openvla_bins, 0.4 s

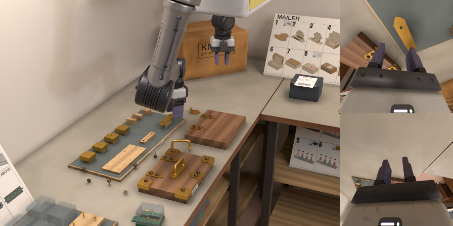R 220 -221 2099, 1 91 42, 100 -3 4, 30. L 17 -6 1821, 1 91 42, -37 -39 84, 52. Base. Camera 1648, -1 -90 -43

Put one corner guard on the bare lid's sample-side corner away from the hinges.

128 128 128 128 128 128 81 55 136 110 128 65 99 142 128 128 128
